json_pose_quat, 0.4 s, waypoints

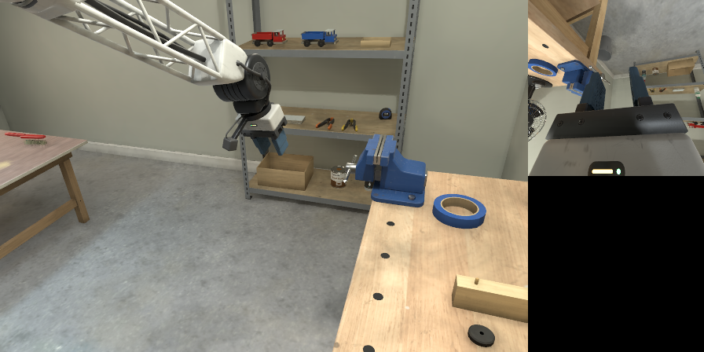R 768 416 1056, 37 8 -93, -54 83 -14, 40. Camera 436 -349 1425, 33 82 -47, 91 -40 -6
{"arm": {"position": [0.768, 0.416, 1.056], "rotation": [0.192, -0.289, 0.938, -0.016], "gripper": 0.040}}

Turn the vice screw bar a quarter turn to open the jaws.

{"arm": {"position": [0.913, 0.364, 0.991], "rotation": [0.267, -0.395, 0.879, -0.024]}}
